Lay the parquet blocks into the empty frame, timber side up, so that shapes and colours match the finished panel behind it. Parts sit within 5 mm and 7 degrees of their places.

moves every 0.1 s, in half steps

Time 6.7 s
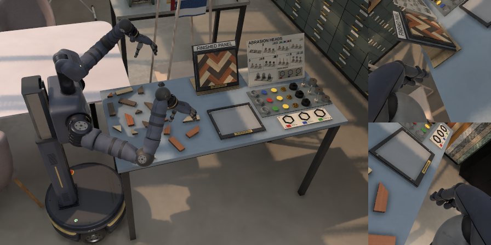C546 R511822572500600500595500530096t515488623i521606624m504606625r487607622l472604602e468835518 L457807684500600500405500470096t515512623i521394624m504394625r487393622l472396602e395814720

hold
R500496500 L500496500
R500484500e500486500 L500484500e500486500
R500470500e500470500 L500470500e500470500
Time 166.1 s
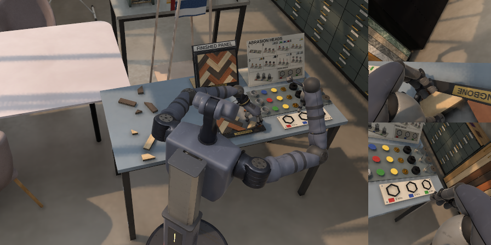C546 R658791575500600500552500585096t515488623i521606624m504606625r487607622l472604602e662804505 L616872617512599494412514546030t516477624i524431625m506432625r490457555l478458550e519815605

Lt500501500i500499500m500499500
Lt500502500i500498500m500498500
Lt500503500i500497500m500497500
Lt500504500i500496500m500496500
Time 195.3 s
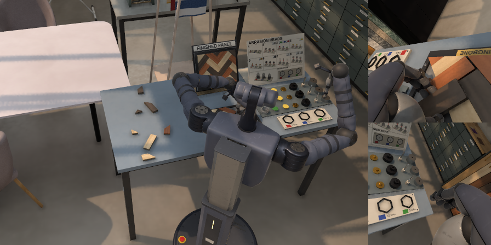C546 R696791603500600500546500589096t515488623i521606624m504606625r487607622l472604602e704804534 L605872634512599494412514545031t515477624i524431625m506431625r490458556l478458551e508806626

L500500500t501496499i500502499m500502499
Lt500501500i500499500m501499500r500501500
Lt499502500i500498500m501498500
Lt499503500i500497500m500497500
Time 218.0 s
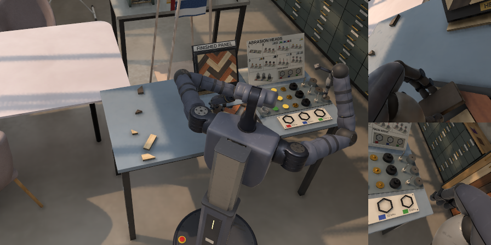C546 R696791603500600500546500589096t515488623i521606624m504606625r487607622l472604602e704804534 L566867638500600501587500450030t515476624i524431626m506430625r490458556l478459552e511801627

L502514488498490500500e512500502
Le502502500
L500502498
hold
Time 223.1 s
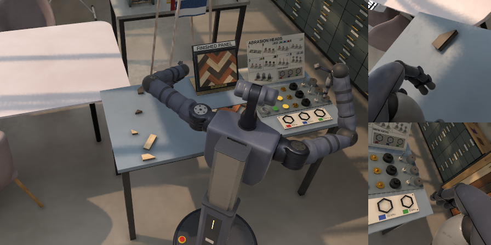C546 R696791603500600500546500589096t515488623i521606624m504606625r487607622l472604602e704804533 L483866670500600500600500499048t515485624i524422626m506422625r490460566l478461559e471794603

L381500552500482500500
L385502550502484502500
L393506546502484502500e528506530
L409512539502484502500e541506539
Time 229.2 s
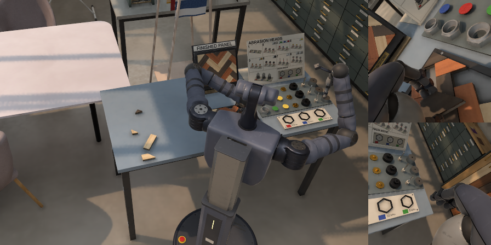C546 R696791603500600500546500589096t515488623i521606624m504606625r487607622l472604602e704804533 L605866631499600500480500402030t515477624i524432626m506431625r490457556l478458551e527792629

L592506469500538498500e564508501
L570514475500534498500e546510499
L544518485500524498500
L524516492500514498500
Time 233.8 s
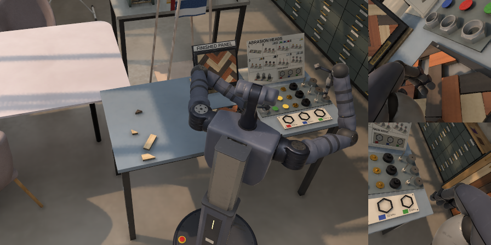C546 R696791603500600500546500589096t515488623i521606624m504606625r487607622l472604602e704803533 L602866623501600501501501400047t515484624i524422626m506422625r490460566l479461560e533795629

L380502490498436502500e442512499
L382502494498434502500e436514497
L382502498500436502500e434516491
L380500500500436502500e422510487
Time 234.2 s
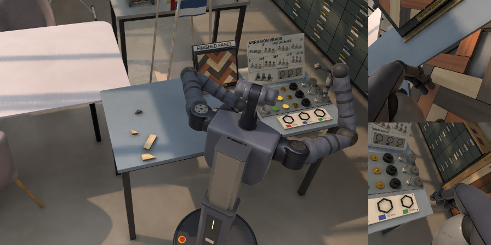C546 R696791603500600500546500589096t515488623i521606624m504606625r487607622l472604602e704803533 L577866622501600501546500411047t515484624i524422626m506422625r490460566l479461560e519798628

L376502500498436502500e414510479
L374500502498436502500e406506471
L372500504498436502500e395502461
L370500504500438500500e391498450
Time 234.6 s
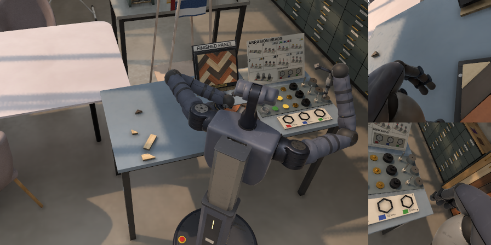C546 R696791603500600500546500589096t515488623i521606624m504606625r487607622l472604602e704803533 L550866622500600500581500442047t515484624i524422626m506422625r490460566l479461560e499799622

L368502500500442500500e387492438
L368500498500446502500
L368498494500448502500
L370500486498448502500
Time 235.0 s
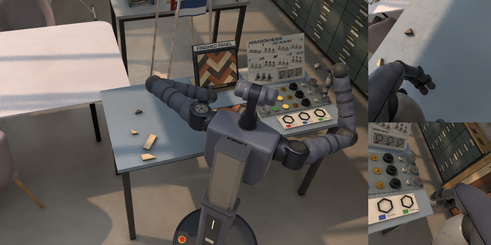C546 R696791603500600500546500589096t515488623i521606624m504606625r487607622l472604602e704804533 L522866621500600500598500478047t515484624i524422626m506422625r490460566l479461560e475797606

L372500480500448500500
L372500476500450500500
L374500468500450502500
L375500460500450502500
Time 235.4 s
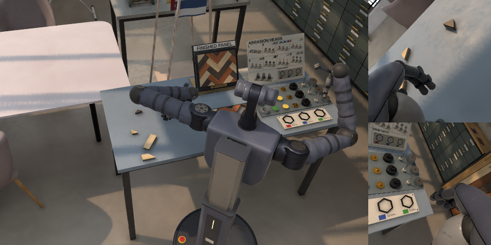C546 R696791603500600500546500589096t515488623i521606624m504606625r487607622l472604602e704804533 L495866615500600500599500516047t515484624i524422626m506422625r490460566l479461560e457795583

Re500500500 L379500454500448502500e454492381
L381500446500446500500e466496380
L383500444500444500500e476494386
L383500446500440500500e489476408
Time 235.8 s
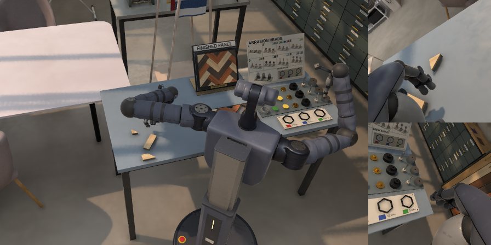C546 R696791603500600500546500589096t515488623i521606624m504606625r487607622l472604602e704803533 L469866603501600500584499554047t515484624i524422626m506422625r490460566l479461560e450793558

L389502454500440502500
L397504463498442502500e499476458
L416510475498448500500e502478484
L438516485500458500500
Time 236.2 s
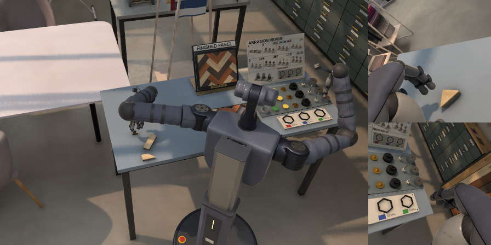C546 R696791603500600500546500589096t515488623i521606624m504606625r487607622l472604602e704804533 L449868596501600500556500583047t515484624i524422626m506422625r490460566l479461560e449788547

L460520493500470502500
L478520496500482502500
L490514498500492500500
hold
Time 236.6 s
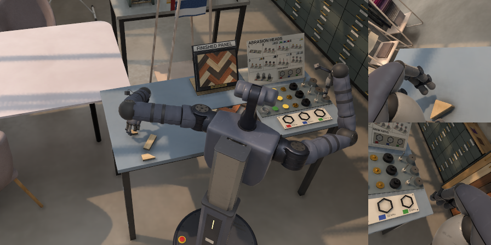C546 R696791603500600500546500589096t515488623i521606624m504606625r487607622l472604602e704804534 L445872595500600500546500589047t515484624i524422626m506422625r490460566l479461560e449788548

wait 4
L502500500
hold
hold
hold
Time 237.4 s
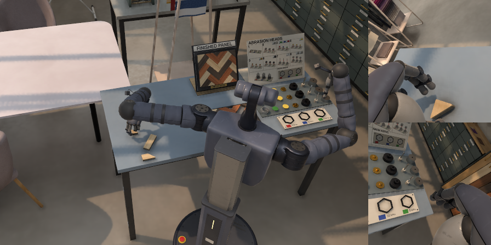C546 R696791603500600500546500589096t515488623i521606624m504606625r487607622l472604602e704804534 L445872595500600500546500589047t515484624i524422626m506422625r490460566l479461560e449788548

L498512502500498500500
L498524504
L498524502500498500500
L500516500
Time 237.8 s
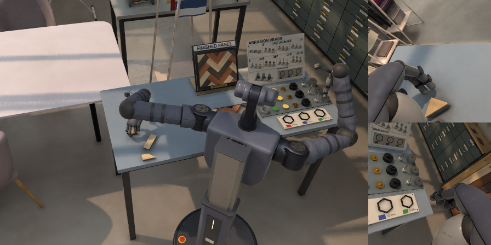C546 R696791603500600500546500589096t515488623i521606624m504606625r487607622l472604602e704804534 L445875596500600500545500589047t515484624i524422626m506422625r490460566l479461560e449789551

hold
L500502500
L500500500
hold
Lt500496500i500505500m500504500
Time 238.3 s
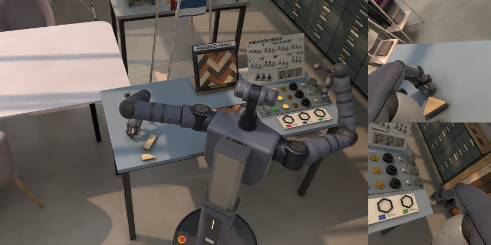C546 R696791603500600500546500589096t515488623i521606624m504606625r487607622l472604602e704804534 L445876596500600500545500589047t515484624i524422626m506422625r490460566l479461560e449789551

Lt500495500m500505500
Li500505500m500505500
Lt500496500i500506500m500505500
Lt500496500i500506500m500505500
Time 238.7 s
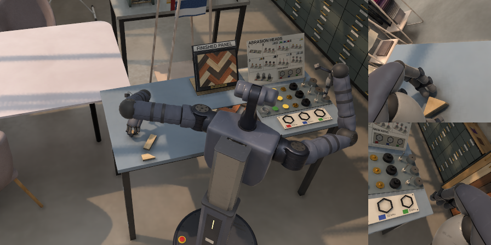C546 R696791603500600500546500589096t515488623i521606624m504606625r487607622l472604602e704804534 L445876596500600500545500589037t515480624i524428626m506428625r490460566l479461560e449789551

Lt500496500i500506500m500505500
Lt500496500i500506500m500505500
Lt500496500i500506500m500505500
Lt500496500i500506500m500505500
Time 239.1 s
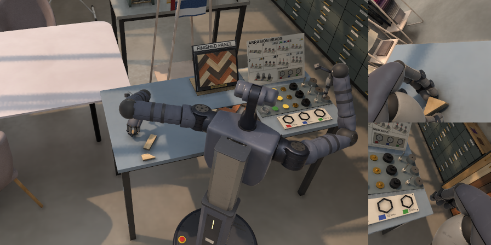C546 R696791603500600500546500589096t515488623i521606624m504606625r487607622l472604602e704804534 L445876596500600500545500589025t515475624i524436626m506434625r490460566l479461560e449789551

Lt500495500i500506500m500505500
Lt500495500i500506500m500505500
Lt500495500i500506500m500505500
L500498500t500499499i500502499m500501499
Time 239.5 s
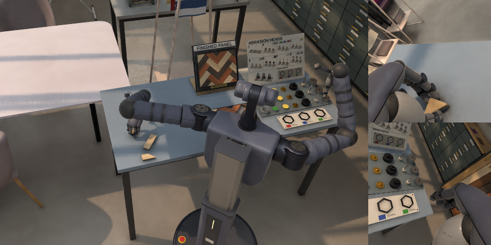C546 R696791603500600500546500589096t515488623i521606624m504606625r487607622l472604602e704804534 L445876596500600500545500589016t515471625i524442626m506439626r490460566l479461560e449789551

L500492500t500494498i499503498m500502498r500500499l500500499
L500482500t501489497i499504498m500504498r500500497l500500497
L502470506500504500500t501486496i499505498m500505498l501500497
L508460514500510500500t501488497i499506498r500500497
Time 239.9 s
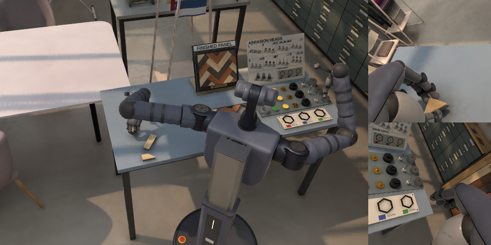C546 R696791603500600500546500589096t515488623i521606624m504606625r487607622l472604602e704804534 L445873597500600500546500589014t515470624i524442625m506439625r490460564l479461557e449788550

L516460532500522500500m499506498r500500497l501499497e500500508
L529466552500532500500i498507498e500506524
L553480571500542500500r500500497e503510550
L573492583500548502500r500500497l500500498e507512570
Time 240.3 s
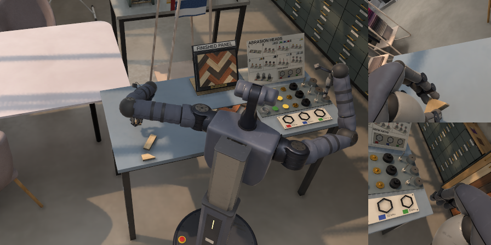C546 R696791603500600500546500589096t515488623i521606624m504606625r487607622l472604602e704803533 L451866606501600500564500577013t515470624i524442625m506440625r491460560l479460555e450789555

L591498585500548502500
L603500579500546500500
L611498570500546500500r499499498l500499498
L615498562500546500500
